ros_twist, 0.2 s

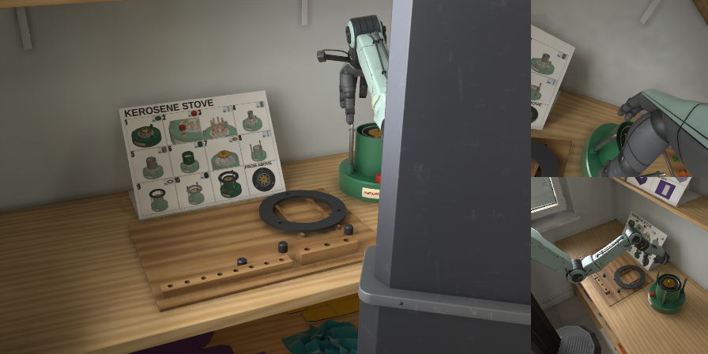R 690 240 256, 4 0 -100, 98 17 4, 101, tips 20 -2 149, 31 118 150, 8 118 150, -14 48 80. Base. Camera -787 89 721, 88 23 -41, 24 -97 -2

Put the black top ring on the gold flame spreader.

twist: {linear: {x: -0.215, y: 0.048, z: 0.017}, angular: {x: -0.01, y: 0.06, z: 0.31}}
gripper: {position: 0.084}
thumb: {thumb_x: 0.000, thumb_y: 0.035, thumb_z: 0.001}
index: {index_x: 0.000, index_y: -0.032, index_z: 0.001}
middle: {middle_x: 0.000, middle_y: -0.033, middle_z: 0.000}
ring: {ring_x: 0.000, ring_y: 0.000, ring_z: 0.000}
cmd_vel: {linear: {x: 0.000, y: 0.000}, angular: {z: 0.00}}
